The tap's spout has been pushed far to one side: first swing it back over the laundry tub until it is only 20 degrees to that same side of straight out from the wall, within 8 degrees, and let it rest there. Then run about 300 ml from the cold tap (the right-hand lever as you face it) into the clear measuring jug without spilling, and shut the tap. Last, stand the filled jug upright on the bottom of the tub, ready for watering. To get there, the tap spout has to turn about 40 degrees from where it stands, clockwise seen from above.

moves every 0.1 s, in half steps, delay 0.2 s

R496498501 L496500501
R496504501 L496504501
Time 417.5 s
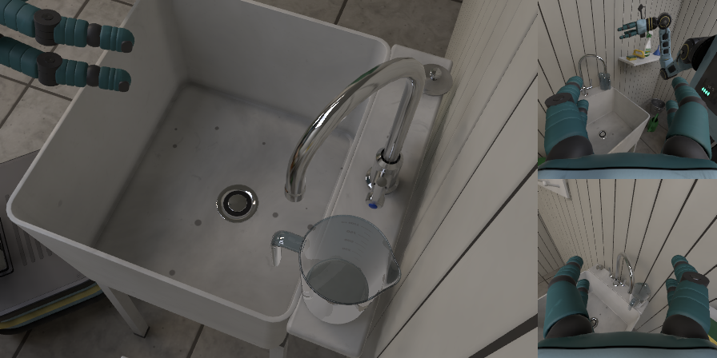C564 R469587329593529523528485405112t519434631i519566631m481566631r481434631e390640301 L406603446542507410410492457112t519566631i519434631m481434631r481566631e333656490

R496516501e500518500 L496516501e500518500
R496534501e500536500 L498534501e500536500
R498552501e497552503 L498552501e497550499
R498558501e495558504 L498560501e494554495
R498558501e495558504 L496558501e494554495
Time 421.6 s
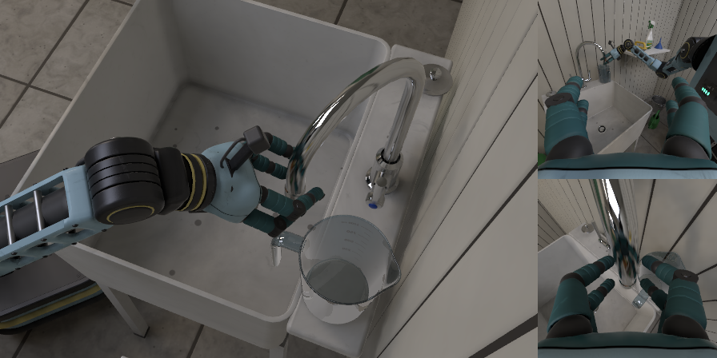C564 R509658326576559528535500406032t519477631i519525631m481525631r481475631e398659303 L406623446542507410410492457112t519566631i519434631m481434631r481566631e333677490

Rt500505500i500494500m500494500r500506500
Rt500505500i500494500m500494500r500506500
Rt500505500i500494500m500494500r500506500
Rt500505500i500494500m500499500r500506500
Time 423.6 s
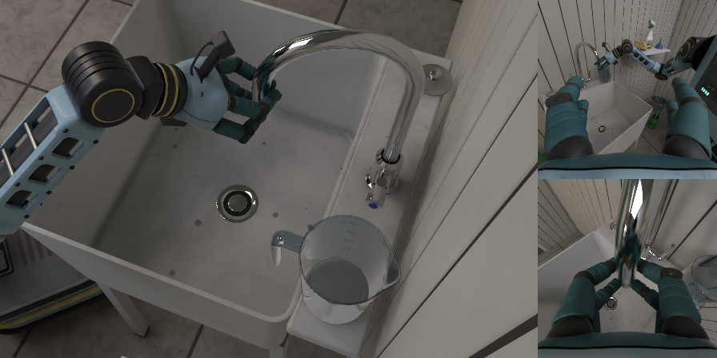C564 R498659356573560532541500409001t520491630i519508630m481512628r481484632e399661306 L406623446542507410410492457112t519566631i519434631m481434631r481566631e333677490

hold
Rt499513493i501481490m501484495
Rt499506498i501488495m501491499r501519492
Rt499483504i500517505m500518506r500490503
Rt499444501i500556501m500554502r500451500
Rt499427489i500575488m500576486r500428487
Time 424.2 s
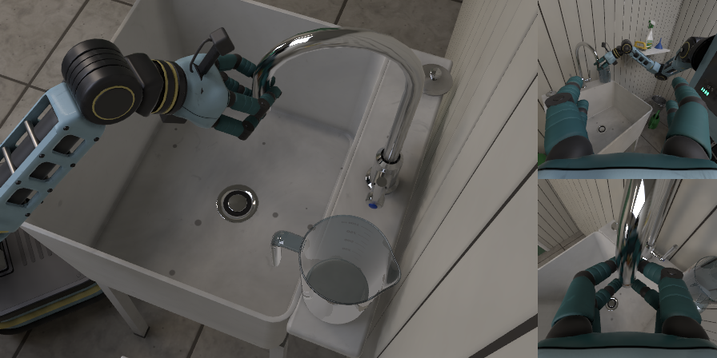C564 R498659357573560533541500409004t520490631i519510631m481513629r481485632e399662306 L406623446542507410410492457112t519566631i519434631m481434631r481566631e333677490

Rt499436480m500564479r500433480
Ri500541478
Rt500484488i500521485m500516487r500480486
Rt500494494
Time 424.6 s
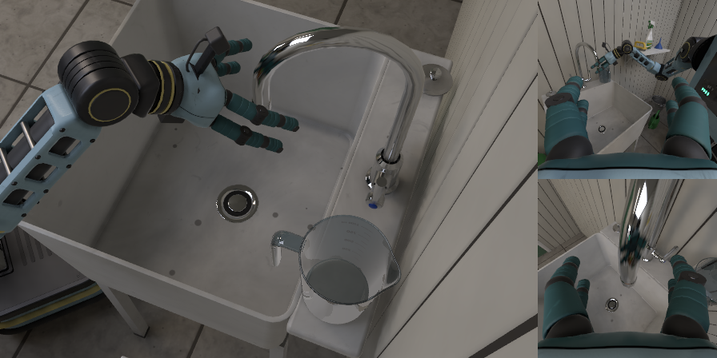C564 R498658357573559534542500409112t519415621i519579625m481584622r481418623e398662306 L406623446542507410410492457112t519566631i519434631m481434631r481566631e333677490

Rt500500499i500502498m500500499r500499498
R489496491t500501500m500498501r500502501
R477496480t500501501i500500499m500499500r500501500
R456496455499502503500t500506504i500497502m500496503r500505503
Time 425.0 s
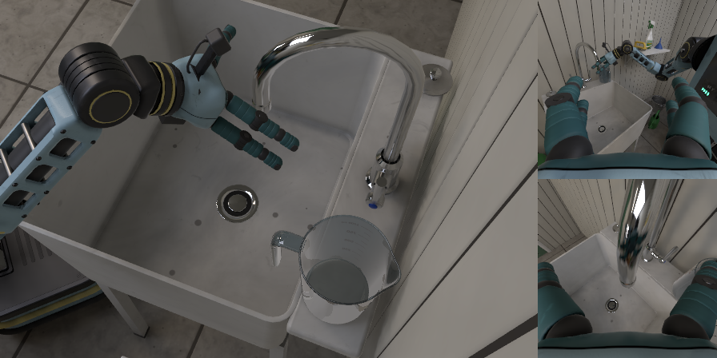C564 R498658357573559534542500409112t519408615i519593615m481593614r481407614e398662306 L406623446542507410410492457112t519566631i519434631m481434631r481566631e333677490

R437496428499506503500i500493504m500495504r500506504e434516489
R441500405498518507500i500494504m500494504r500506504
R459504396496530514500t500505502i500494503m500493504r500506503
R484508396495538518500t500505503i500494503m500496502r500505503
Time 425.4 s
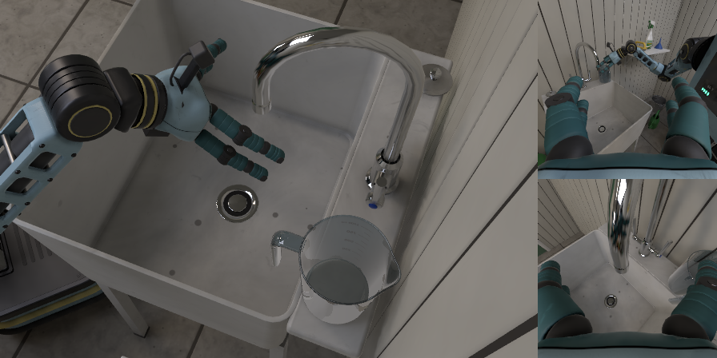C564 R490658348574559533541500409112t519414619i519588618m481589618r481413618e388665304 L406623446542507410410492457112t519566631i519434631m481434631r481566631e333677490

R502510401494542521500t500505503i500495503m500496502r500505503
R520510410494544521500i500496502m500496502r500504502
R534508420496546520500t500501500i500499501m500497501r500501501
R553508437498546521500t500499499e568460489
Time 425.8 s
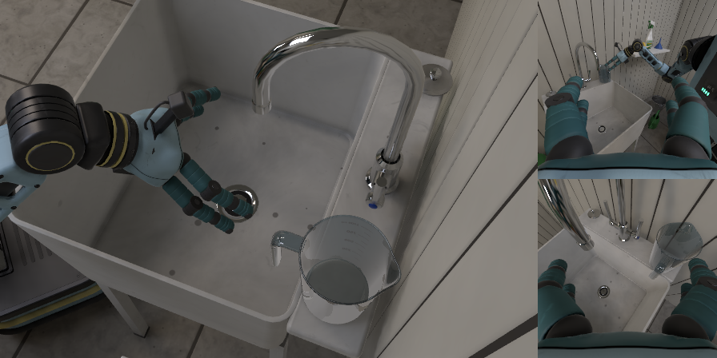C564 R488660331572567516521501402112t519420622i519581621m481583621r481419622e387663302 L406623446542507410410492457112t519566631i519434631m481434631r481566631e333677490

R570508451498544521500t500497498i500502499m500502499r500498499e586450494
R587508462500544519500m500502499
R592508467500544519500t500498499i500502499m500503499r500498499
R579504471498538515500r500498499
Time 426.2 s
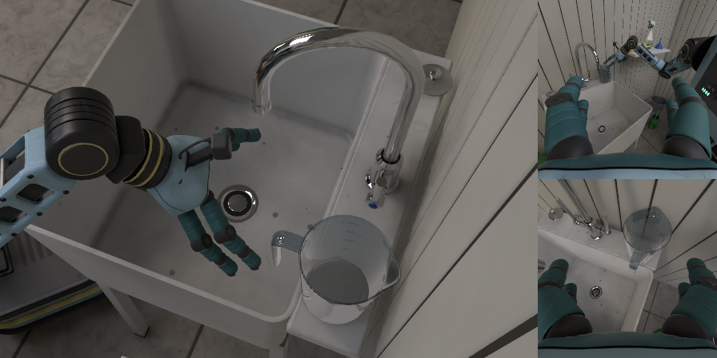C564 R497662320565576498495502400112t519419621i519581622m481581621r481419622e400655300 L406623446542507410410492457112t519566631i519434631m481434631r481566631e333677490

R559500475499530511500
R533498485499518504500
R515496493
hold
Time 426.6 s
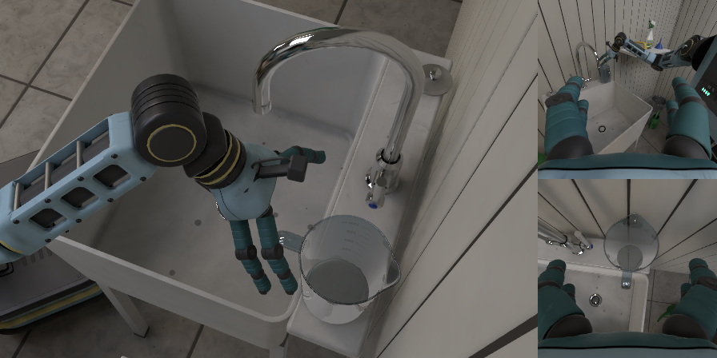C564 R511664315555582485474500403112t519417621i519583621m481584620r481417621e412647303 L406623446542507410410492457112t519566631i519434631m481434631r481566631e333677490

hold
R498498501500500500500
hold
hold
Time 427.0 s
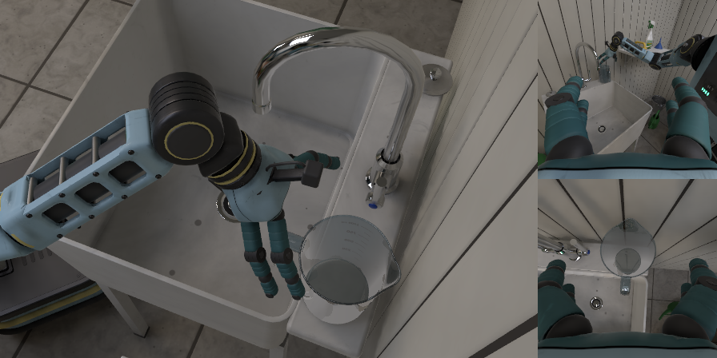C564 R512664314555582484472500404112t519417621i519583621m481584620r481417621e413646303 L406623446542507410410492457112t519566631i519434631m481434631r481566631e333677490

R504510499
R513526496m500501499r500499499
R529548493t500504502i500496502m500497502r500503502
R541566489t500501501i500498501m500498501r500502501
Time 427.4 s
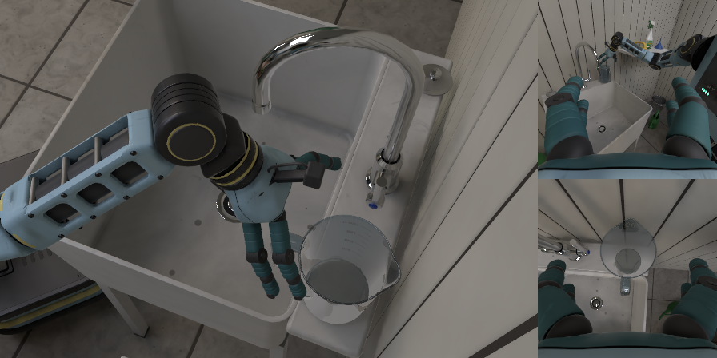C564 R513665314554582484472500404112t519417621i519583621m481584620r481417621e414646304 L406623446542507410410492457112t519566631i519434631m481434631r481566631e333677490

R546576487t500503502i500496502m500496502r500504502e522520535
R546578486t500499500i500501500m500499500r500501500
R538566488i500501500
R529550491t500499499i500501499
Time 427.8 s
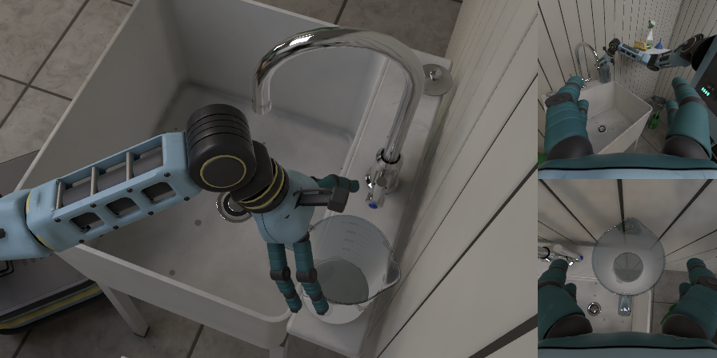C564 R521678312554583484472500404112t519420622i519580622m481581622r481420622e417649309 L406623446542507410410492457112t519566631i519434631m481434631r481566631e333677490

R515528495
hold
hold
hold
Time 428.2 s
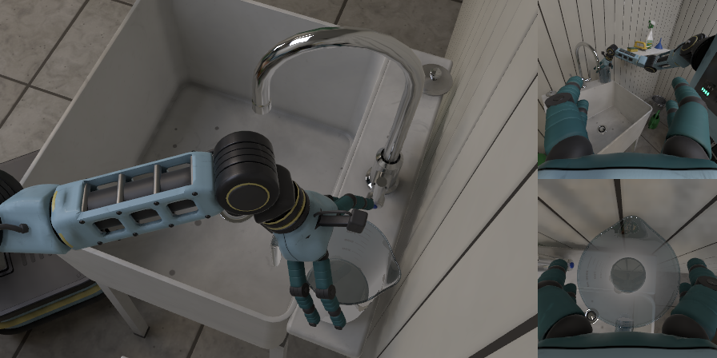C564 R525685310554583484472500404112t519419621i519581621m481581621r481419622e419650312 L406623446542507410410492457112t519566631i519434631m481434631r481566631e333677490

Rt500506504i500494504m500494504r500506504
Rt500512508i500488508m500488508r500512508
Rt500512508m500488508r500512508
Rt500511506i500489507m500489507r500511507
Rt500512503i500495502m500488504r500512504
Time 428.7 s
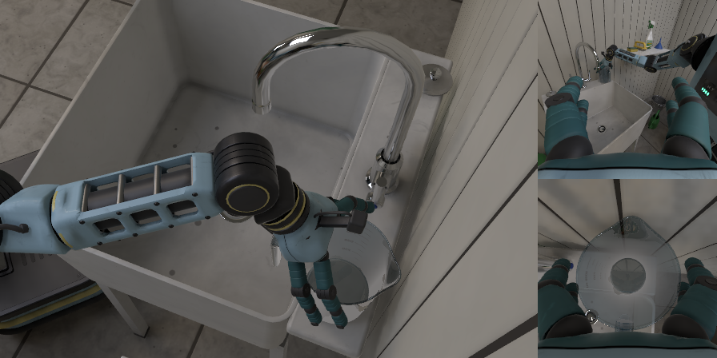C564 R525685310554582484472500404112t519427627i519574626m481575626r481426626e419650312 L406623446542507410410492457112t519566631i519434631m481434631r481566631e333677490

Rt500499500i500502499m500501500r500513502
Rt500497499m500502499r500512500
Rt500510504i500489505m500491504r500506503
Rt500524506i500470508m500471507r500524505
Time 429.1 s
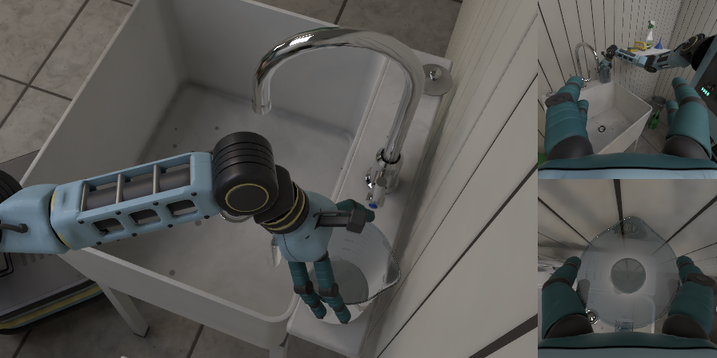C564 R525685310555582484472500404112t519431629i519572628m481570629r481438631e419650312 L406623446542507410410492457112t519566631i519434631m481434631r481566631e333677490

Rt500535506i500453508m500453507r500543504
R496498501t499535505i500451506m500452505r500550501
R492486502i500453505m500455504r500550500
R482472508r500546501e490484476
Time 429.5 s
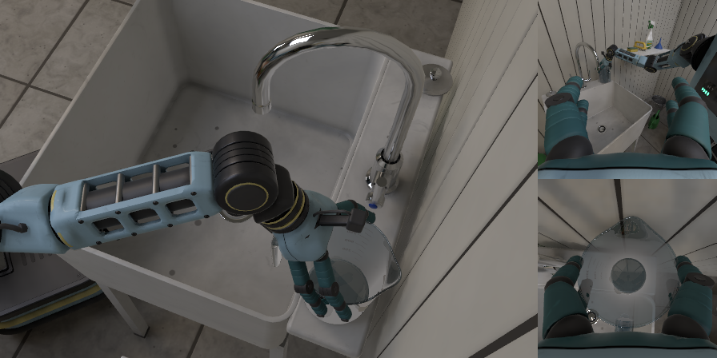C564 R525684310555582484472500404112t520436631i519568629m481564631r481440632e419650312 L405623446542507410410492457112t519566631i519434631m481434631r481566631e333677490

R453462525500496500500t498532504
R423464543500492500500
R400474561500486500500
R388488571501482502500e430502451
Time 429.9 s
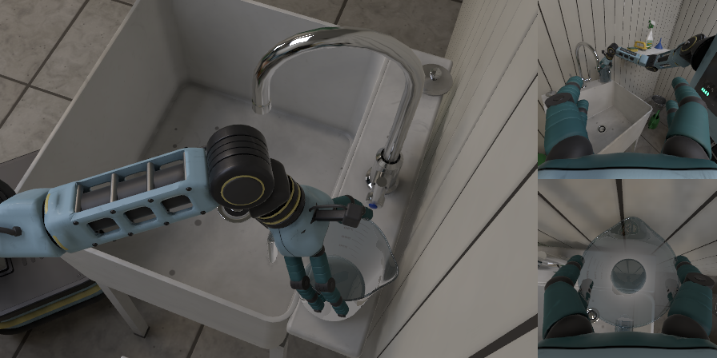C564 R521681313555582484473500404112t520437631i519568630m481564631r481440632e414648305 L406623446542507410410492457112t519566631i519434631m481434631r481566631e333677490

R388504577501480502500e431510461
R391518581501478502500e433520475
R406540582501474502500e441526485
R422558585501470502500
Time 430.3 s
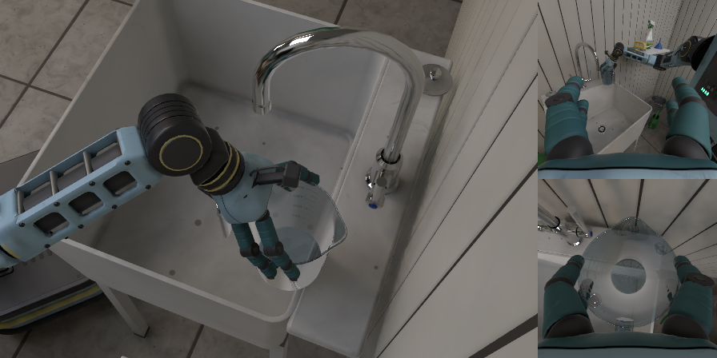C564 R503679325557582490482500402112t520437631i519568630m481564631r481440632e402649298 L406623446542507410410492457112t519566631i519434631m481434631r481566631e333677490

R451582583501466502500
R474598577501464502500
R499610570501464502500
R512614563500466500500e511538534
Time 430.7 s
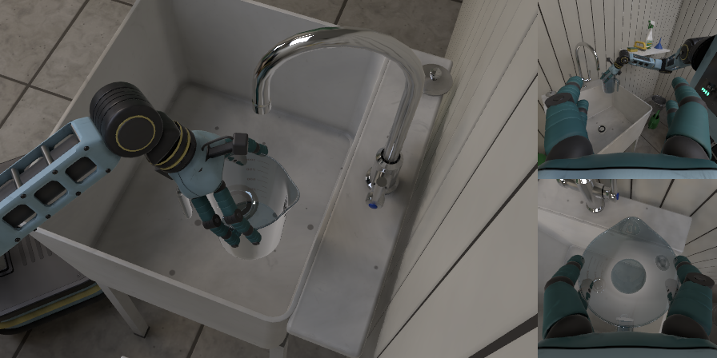C564 R491690339557582500500500400112t520437631i519568630m481564631r481440632e396654298 L406623446542507410410492457112t519566631i519434631m481434631r481566631e333677490

R517616560500466500500e516542543
R517618555500468500500
R516622550502472499500i501454505m501456504r501546501
R515624541501476497500i501454505m501456504r501546501
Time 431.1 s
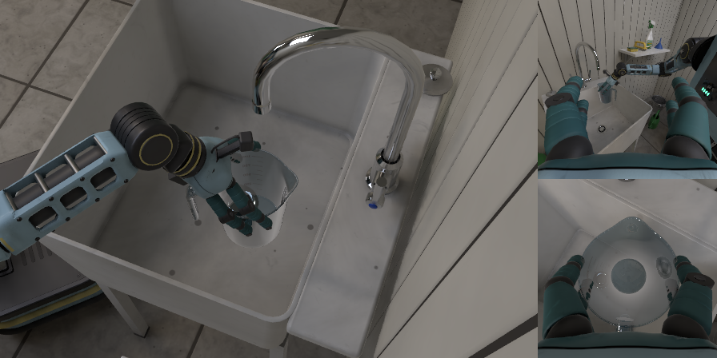C564 R494710350555583511520499402112t520437631i519568630m481564631r481440632e399660305 L406623446542507410410492457112t519566631i519434631m481434631r481566631e333677490

R512626530501482497500i501454505m501456504r501546501
R508628518499488498500i501454505m501456504r501546501
R505630509i502454505m502456504r502546501
R503628503i502454505m502456504r502547501
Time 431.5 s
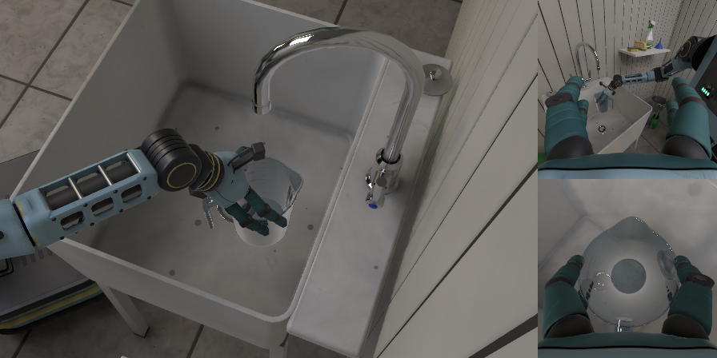C564 R497732357553582519533500406112t520437631i519568630m481564631r481440632e402667314 L406623446542507410410492457112t519566631i519434631m481434631r481566631e333677490

R502614499i502454505m502456504r502547501
R502592499i502454505m502456504r502547501
R499564498i502454505m502456504r502547501
R497540499t497532504i502454505m502456504r502547501
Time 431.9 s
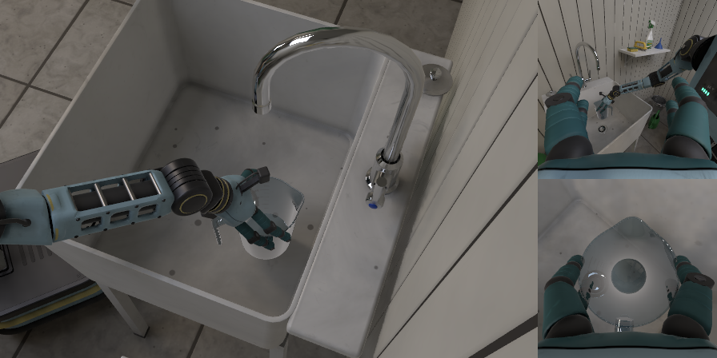C564 R498754357553582520535500406112t520437631i519568630m481564631r481440632e406671325 L406623446542507410410492457112t519566631i519434631m481434631r481566631e333677490

R497518499500500500500i502454505m502456504r502547501
Ri502454505m502457504r502547501
Ri502454505m502457504r502547501
Ri502454505m502457504r502547501
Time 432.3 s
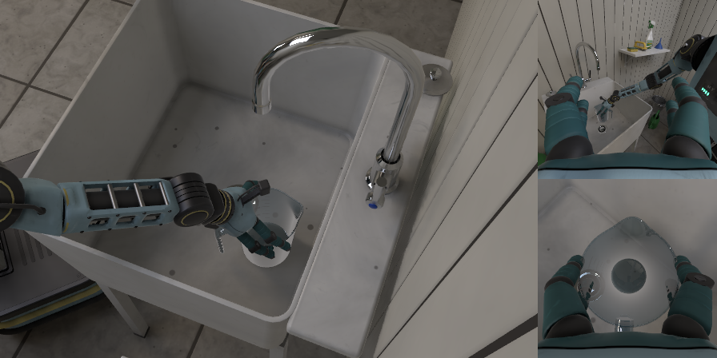C564 R498761357553582520535500406112t520437631i519568630m481564631r481440633e408672329 L406623446542507410410492457112t519566631i519434631m481434631r481566631e333677490

R498498501i502454505m502457504r502547501
Ri502454505m502457504r502547501
Rt498516504i501477506m501478505r501524504
Rt500499500i500499500m500500501r500500499
Rt500498500i500502500m500502500r500498500
Rt500497499i500504498m500503499r500496499
Rt499491496i500508496m500508496r500490496
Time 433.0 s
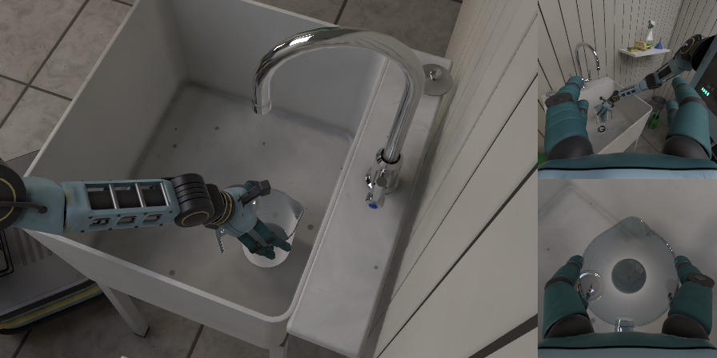C564 R498761357553582520535500406112t520435630i519569629m481567630r481438632e408672330 L406623446542507410410492457112t519566631i519434631m481434631r481566631e333677490

Rt499483489i500515489m500516489r500480488
Rt499486491i500510493m500517488r500482489
Rt499493495i500505496m500508494r500490493
Rm500501499r500497498
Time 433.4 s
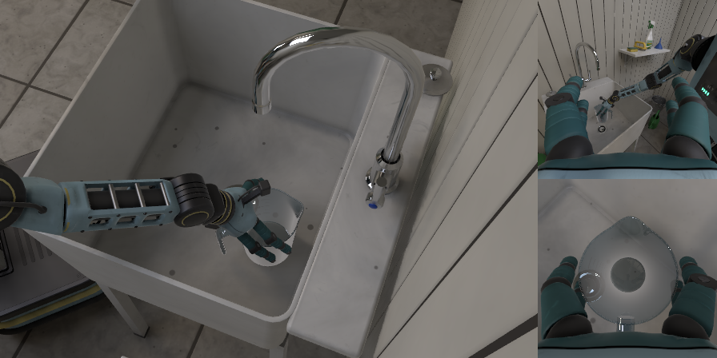C564 R498761357553582520535500406112t519422624i519579623m481578624r481425626e408672330 L406623446542507410410492457112t519566631i519434631m481434631r481566631e333677490

Rt500501501
R496492499m500499501
R488476495e479504479
R478448490t500502501i500496502m500496502r500503502
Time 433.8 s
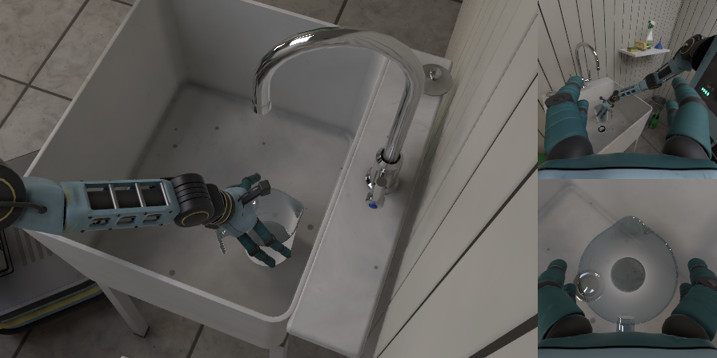C564 R498761357553582520535500406112t519419621i519582621m481582621r481419621e408672329 L406623446542507410410492457112t519566631i519434631m481434631r481566631e333677490

R468414485t500505503i500491505m500492505r500508505
R466388479t500506504i500495504m500495504r500506504
R473372475m500496503r500505503
R487366471500502500500t500511507i500491506m500489506r500511506
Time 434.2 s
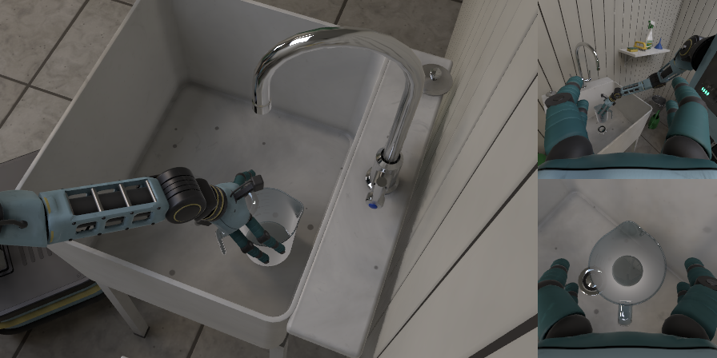C564 R494749355553582519534500406112t519423624i519576624m481576625r481424625e400670318 L406623446542507410410492457112t519566631i519434631m481434631r481566631e333677490

R499364469t500506503i500494503m500494503r500505503
R509364468502504499500t500508503i500488505m500487505r500512505e500444439
R514364466t500504502i500496502m500498502r500502501e504442446
R523366466501504497500t500510502i500491502m500491502r500509502
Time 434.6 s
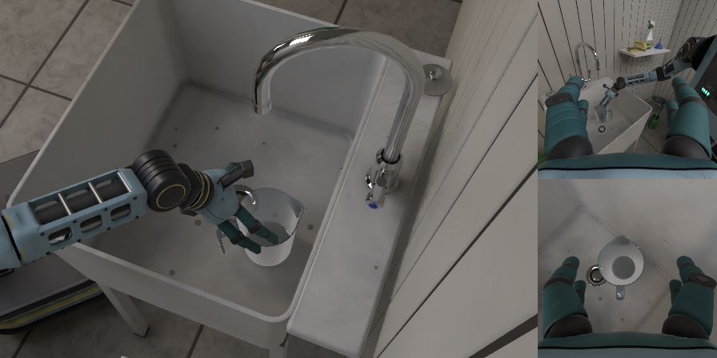C564 R493726349554582518533500406112t519432629i519569629m481568629r481432629e398661304 L406623446542507410410492457112t519566631i519434631m481434631r481566631e333677490

R533370464502506493500t500515501i500485501m500486501r500514501
R548376466503510489500m500487501r500514501
R568386468503512484500t500512500i500487500m500488500r500512500
R585400471504514480500t500512500i500488500m500489500r500512500
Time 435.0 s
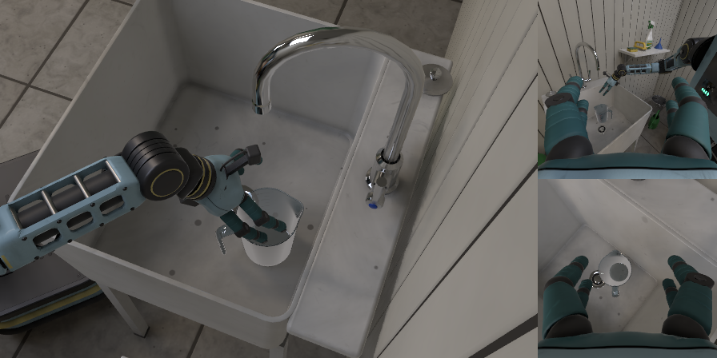C564 R498704343557580517529500404093t519446631i519555631m481555632r481445631e399652298 L406623446542507410410492457112t519566631i519434631m481434631r481566631e333677490

R601418474507516475500t500512500i500488500m500489500r500512500
R609436480506516473500t500512500i500488500m500489500r500512500
R611454486505514475500t500511500i500488500m500489500r500512500
R606472496504510480500t500505500i500488500m500489500r500512500
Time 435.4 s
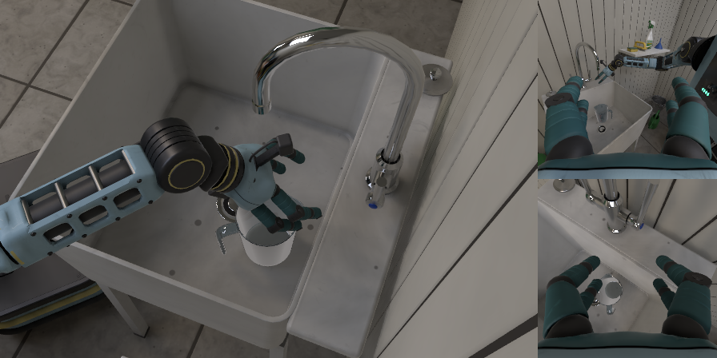C564 R515689338568572515521500402065t519460631i519542631m481543632r481458631e406650301 L406623446542507410410492457112t519566631i519434631m481434631r481566631e333677490

R597492503t500505500i500495500m500490500r500505500
R583504510t500505500i500495500m500495500r500505500
R567508512499502496500i500496500m500495500r500504500
R543506511t500505499i500491498m500492498r500509498
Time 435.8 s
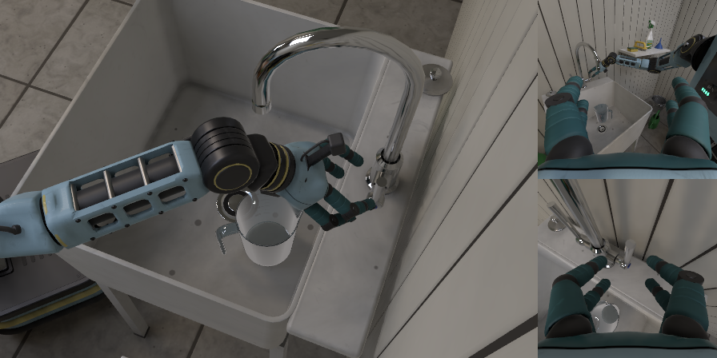C564 R533687338574566513517501401048t519468631i519533631m481532632r481467631e417653312 L406623446542507410410492457112t519566631i519434631m481434631r481566631e333677490

R521504508t500501500i500498500m500497500r500503500
Rm500499500
hold
Rm500501500
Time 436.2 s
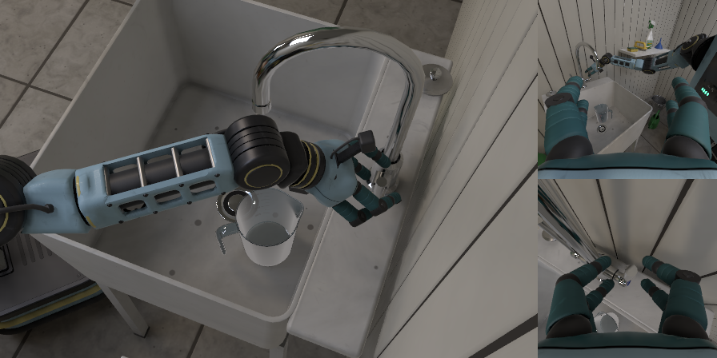C564 R539688339575565512516500401041t519471631i519528631m481528631r481472631e422652318 L406623446542507410410492457112t519566631i519434631m481434631r481566631e333677490

hold
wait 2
R497496499t500505500i500495500m500495500r500505500
hold
Rt500505500i500495500m500495500r500505500
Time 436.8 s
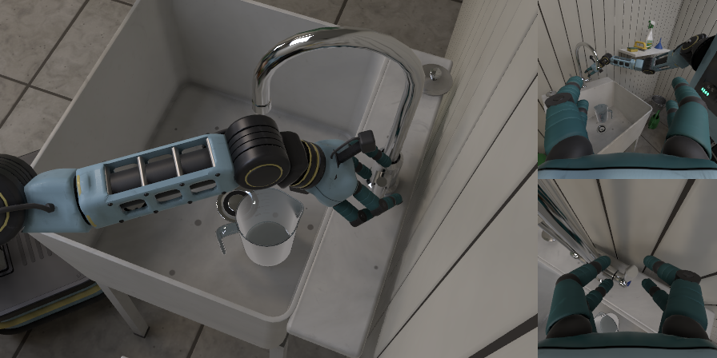C564 R539688339575565512516500401040t519472631i519528631m481528631r481472631e422652318 L406623446542507410410492457112t519566631i519434631m481434631r481566631e333677490

Rt500505500i500495500m500495500r500505500
R496498501t500505500i500495500m500495500r500505500
Rt500505500i500495500m500495500r500505500
Rt500505500i500495500m500495500r500505500
